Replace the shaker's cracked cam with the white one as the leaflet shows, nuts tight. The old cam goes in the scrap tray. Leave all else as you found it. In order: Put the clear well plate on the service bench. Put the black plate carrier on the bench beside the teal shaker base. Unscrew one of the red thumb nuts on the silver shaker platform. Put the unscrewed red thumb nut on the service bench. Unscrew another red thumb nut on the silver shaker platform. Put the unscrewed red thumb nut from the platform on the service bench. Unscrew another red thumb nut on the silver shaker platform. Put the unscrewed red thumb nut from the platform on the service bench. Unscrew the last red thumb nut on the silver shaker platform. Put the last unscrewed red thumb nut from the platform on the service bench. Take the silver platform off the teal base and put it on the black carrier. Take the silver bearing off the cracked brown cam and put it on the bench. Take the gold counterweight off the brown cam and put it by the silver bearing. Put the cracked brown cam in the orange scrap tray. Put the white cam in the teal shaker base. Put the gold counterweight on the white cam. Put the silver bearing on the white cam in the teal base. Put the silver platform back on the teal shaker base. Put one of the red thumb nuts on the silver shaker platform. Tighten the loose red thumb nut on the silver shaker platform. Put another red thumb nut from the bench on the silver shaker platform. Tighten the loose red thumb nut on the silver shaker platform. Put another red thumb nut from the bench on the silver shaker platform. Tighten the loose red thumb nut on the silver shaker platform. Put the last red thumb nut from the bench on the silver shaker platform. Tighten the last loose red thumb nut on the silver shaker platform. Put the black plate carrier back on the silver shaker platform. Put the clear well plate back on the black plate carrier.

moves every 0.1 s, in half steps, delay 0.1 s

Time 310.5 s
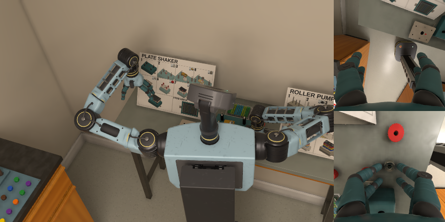C548 R558899544500600499463499407024t519480631i519520631m481521631r481479631e619818507 L426819564499600500599501489111t519566631i519434631m481434631r481566631e382799512

Rt500502499i500495498m500496499r500504499
hold
Rt500504499i500493498m500495499r500505499
hold
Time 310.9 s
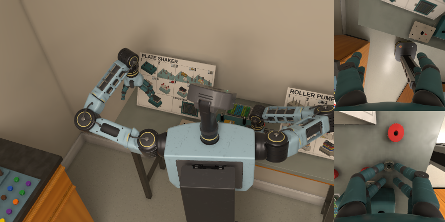C548 R558899544500600499463499407019t519482631i519517631m481515630r481485630e619818507 L426819564499600500599501489111t519566631i519434631m481434631r481566631e382799512

hold
hold
hold
R501490497
R501482497
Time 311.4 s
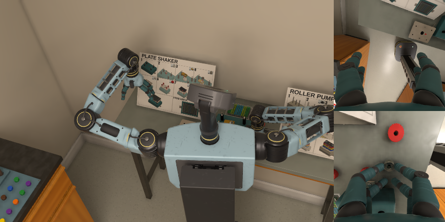C548 R558899544500600499463499407018t519483631i519517631m481512630r481488630e619818507 L426819564499600500599501489111t519566631i519434631m481434631r481566631e382799512

R501472497
R499468498
R499474498
hold
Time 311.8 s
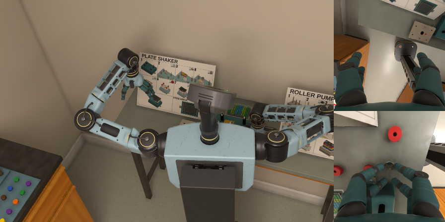C548 R558895543500600499463499407018t519483631i519517631m481512630r481488630e619817506 L426819564499600500599501489111t519566631i519434631m481434631r481566631e382799512

hold
hold
R502484499
R501466497
R502432499
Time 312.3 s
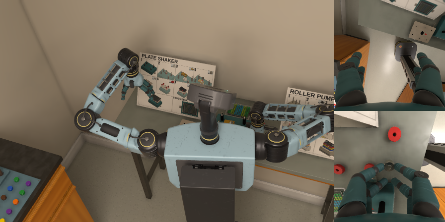C548 R558893543500600499463499407018t519483631i519517631m481512630r481488630e620816506 L426819564499600500599501489111t519566631i519434631m481434631r481566631e382799512

R500406500
R494394505e505460497
R480400514e494460516
R455428535e471468551
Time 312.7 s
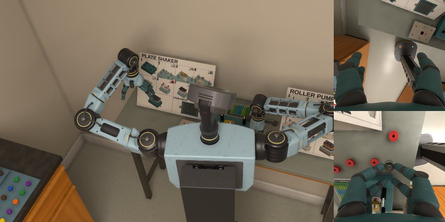C548 R558880544500600500462500407018t519483631i519517631m481511630r481488630e621811504 L426819564499600500599501489111t519566631i519434631m481434631r481566631e382799512

R432456557500502500500
R413484573500504500500
R402498582500506500500
R398506582
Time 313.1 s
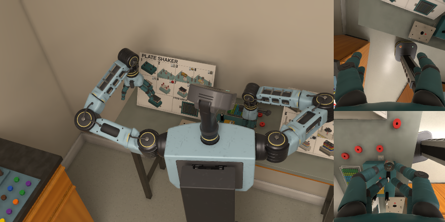C548 R546870554500600499461499408018t519483631i519517631m481511630r481488630e610808519 L426819564498600500599501489111t519566631i519434631m481434631r481566631e382799512

R400512579501504502500
R416520565503504501500
R437528548
R463528529
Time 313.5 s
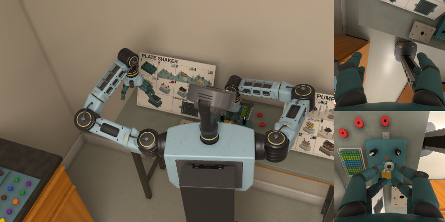C548 R530873567500600498459498409018t519483631i519517631m481511630r481488630e595810530 L426819564499600500599501489111t519566631i519434631m481434631r481566631e382799512

R483524515
hold
R500506500
hold
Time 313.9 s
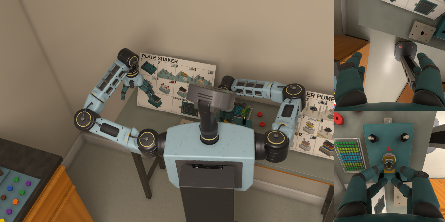C548 R526876570500600499459499409018t519483631i519517631m481511630r481488630e592812532 L426819564499600500599501489111t519566631i519434631m481434631r481566631e382799512

hold
hold
R503500496
hold
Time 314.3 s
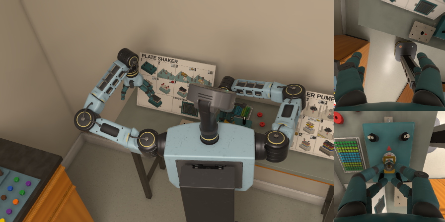C548 R526877570500600500459500409018t519483631i519517631m481511630r481488630e592812532 L426819564499600500599501489111t519566631i519434631m481434631r481566631e382799512

R503504496
R503506496
R503508496
R503508496
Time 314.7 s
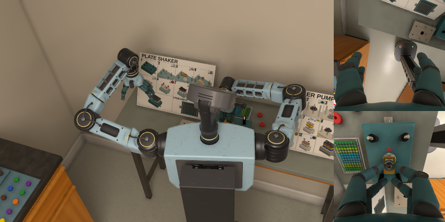C548 R526878570500600500459500409018t519483631i519517631m481511630r481488630e592812531 L426819564499600500599501489111t519566631i519434631m481434631r481566631e382799512

R502506499
R502504499
hold
hold
